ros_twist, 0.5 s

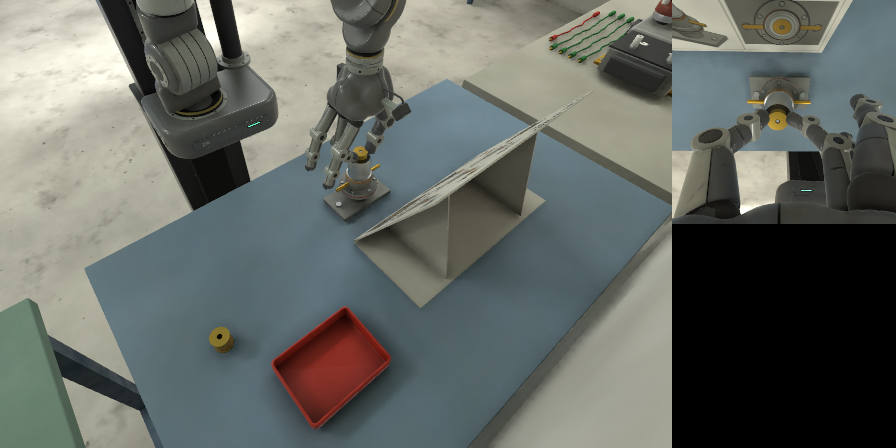R 459 188 148, 2 -1 -100, 3 -100 1, 21, tips 0 -32 176, 30 95 177, 0 13 177, -30 94 176. Camera 878 -164 631, -49 35 -80, 57 82 1

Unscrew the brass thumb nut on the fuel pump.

twist: {linear: {x: 0.003, y: 0.002, z: 0.000}, angular: {x: -0.01, y: -0.01, z: 0.41}}
gripper: {position: 0.007}
thumb: {thumb_x: 0.000, thumb_y: 0.000, thumb_z: 0.000}
index: {index_x: 0.000, index_y: 0.000, index_z: 0.000}
middle: {middle_x: 0.000, middle_y: 0.000, middle_z: 0.000}
ring: {ring_x: 0.000, ring_y: 0.000, ring_z: 0.000}
